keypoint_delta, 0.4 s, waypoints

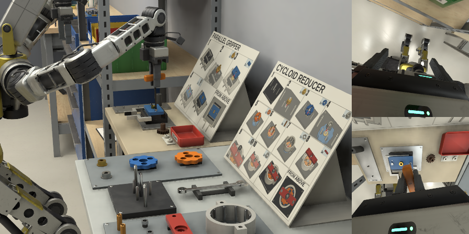R -70 443 1820, 0 100 0, 43 0 -90, 17. L -422 361 2205, 0 100 0, 38 0 -92, 110. Base. Camera 584, 0 29 96, 100 1 0

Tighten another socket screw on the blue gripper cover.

R500503500507500485493500515 L500500500 B500500500
